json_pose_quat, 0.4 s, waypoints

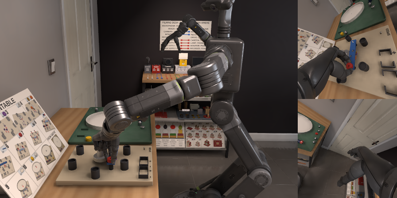R 304 -328 354, 0 0 -100, 100 0 0, 96, tips 15 -12 123, 21 106 124, 4 106 125, -13 107 122, -28 104 102. L 361 618 68, 1 0 -100, -70 71 -1, 17, tips 17 -30 124, 24 -62 125, 7 -61 125, -10 -41 57, -21 -41 52. Base. Camera 40 1368 524, 23 -93 -28, -97 -24 1
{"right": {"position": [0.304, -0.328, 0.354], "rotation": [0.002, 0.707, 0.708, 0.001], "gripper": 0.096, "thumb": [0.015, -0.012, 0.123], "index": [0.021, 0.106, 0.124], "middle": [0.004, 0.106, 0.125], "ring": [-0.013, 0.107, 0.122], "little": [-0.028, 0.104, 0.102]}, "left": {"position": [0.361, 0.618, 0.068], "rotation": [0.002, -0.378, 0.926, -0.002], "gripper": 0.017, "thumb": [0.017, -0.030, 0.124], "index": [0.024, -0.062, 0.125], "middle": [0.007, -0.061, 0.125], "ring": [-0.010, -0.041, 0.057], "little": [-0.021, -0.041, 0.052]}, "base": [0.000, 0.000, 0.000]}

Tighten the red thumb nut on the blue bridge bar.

{"right": {"position": [0.305, -0.328, 0.354]}, "left": {"position": [0.362, 0.617, 0.068], "rotation": [0.001, -0.334, 0.943, -0.002], "gripper": 0.001, "thumb": [0.018, -0.067, 0.106], "index": [0.021, -0.044, 0.118], "middle": [0.005, -0.044, 0.116], "ring": [-0.010, -0.043, 0.056], "little": [-0.021, -0.041, 0.051]}}
